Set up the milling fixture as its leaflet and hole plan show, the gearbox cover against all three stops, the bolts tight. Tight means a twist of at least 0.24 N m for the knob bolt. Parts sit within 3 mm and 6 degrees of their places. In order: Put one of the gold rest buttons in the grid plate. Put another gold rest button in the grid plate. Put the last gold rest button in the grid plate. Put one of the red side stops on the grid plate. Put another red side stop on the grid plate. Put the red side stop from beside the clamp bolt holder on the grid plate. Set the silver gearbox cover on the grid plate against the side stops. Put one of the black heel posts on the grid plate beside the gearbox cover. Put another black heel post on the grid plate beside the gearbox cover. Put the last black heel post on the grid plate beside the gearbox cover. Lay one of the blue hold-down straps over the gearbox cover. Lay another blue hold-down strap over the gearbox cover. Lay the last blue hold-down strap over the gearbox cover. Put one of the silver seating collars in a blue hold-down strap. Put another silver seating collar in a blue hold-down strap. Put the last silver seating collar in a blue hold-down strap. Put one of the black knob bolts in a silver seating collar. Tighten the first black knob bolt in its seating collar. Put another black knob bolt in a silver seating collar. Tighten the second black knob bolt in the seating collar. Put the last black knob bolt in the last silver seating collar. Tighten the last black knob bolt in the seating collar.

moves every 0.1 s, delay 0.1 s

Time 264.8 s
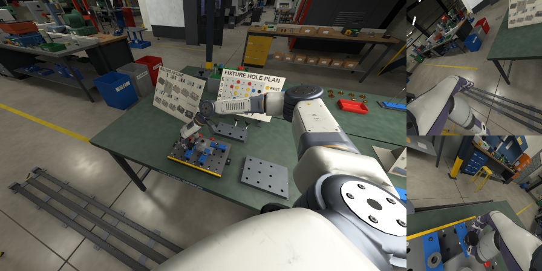C546 R482633361501600500403501478027t514525624i523567625m506567625r490541557l478541551e576559342 L356569254500600500548500412096t515512623i521394624m504394625r487393622l472396602e377572168 E472547

R499500500500533500500t504523493
R499500500500530500500t504524493r499501499e497478501
R499500500500529500500t504525492i498489497r500501499
R499500499500530500500
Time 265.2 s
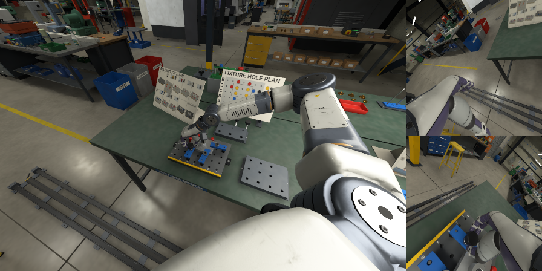C546 R483634361500600500402501521027t514525624i524567625m506567625r490542556l478542551e579551341 L356570254500600500548500412096t515512623i521394624m504394625r487393622l472396602e377572168 E472547

R499501499500533500500
R499500500500535500500t506527491i498487496m500488495
R499500500500541500500t507528490m500487495e491517503
R499500500500548499500
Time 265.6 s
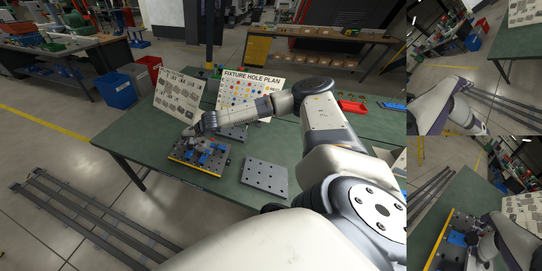C546 R483634360500600499420500559027t513525624i523567625m506567625r490543556l478542551e579553341 L356570254500600500548500412096t515512623i521394624m504394625r487393622l472396602e377572168 E472547

R498500500501555499500
R498500500501558499500e458516512
R498500500501559499500
R498500501500559499500e447515509
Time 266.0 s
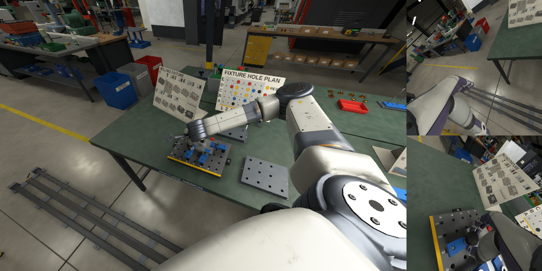C546 R482633360499600500487500599027t514525624i523568625m506567625r490543556l478542551e565559345 L356569254500600500548500412096t515512623i521394624m504394625r487393622l472396602e376571168 E472547

R498500501500558499500
R498500501500559499500e452515503
R499500501500550499500
R498500501500530498500
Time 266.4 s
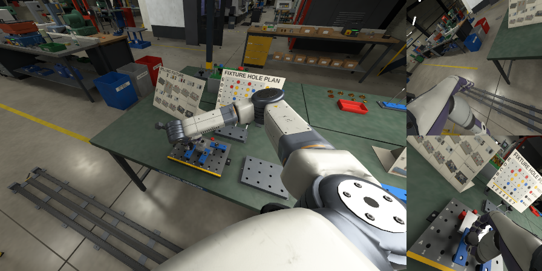C546 R483634361499600500550501587027t514526624i523568625m505567625r490543556l478542551e552564346 L356569254500600500548500412096t515512623i521394624m504394625r487393622l472396602e377572169 E472547

hold
hold
R499499501499500500500
hold
